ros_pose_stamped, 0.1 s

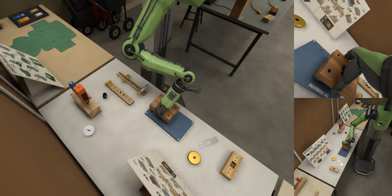R 212 -407 92, -22 6 -97, -10 -99 -3, 96, tips 19 -13 123, 22 100 125, 3 99 125, -13 115 119. Base. Camera 355 -794 806, -31 45 -84, 82 58 1
pose: {position: {x: 0.2122, y: -0.4066, z: 0.0923}, orientation: {x: -0.992, y: 0.050, z: 0.110, w: 0.023}}
gripper: {position: 0.0960}
thumb: {thumb_x: 0.0185, thumb_y: -0.0130, thumb_z: 0.1229}
index: {index_x: 0.0217, index_y: 0.1003, index_z: 0.1246}
middle: {middle_x: 0.0033, middle_y: 0.0991, middle_z: 0.1252}
ring: {ring_x: -0.0131, ring_y: 0.1151, ring_z: 0.1189}
base: {forward: 0.0000, left: 0.0000, turn_left: 0.000}

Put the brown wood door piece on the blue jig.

pose: {position: {x: 0.2124, y: -0.4061, z: 0.0929}, orientation: {x: -0.992, y: 0.050, z: 0.110, w: 0.021}}
gripper: {position: 0.0829}
thumb: {thumb_x: 0.0179, thumb_y: 0.0149, thumb_z: 0.1278}
index: {index_x: 0.0219, index_y: 0.0879, index_z: 0.1266}
middle: {middle_x: 0.0030, middle_y: 0.0840, middle_z: 0.1249}
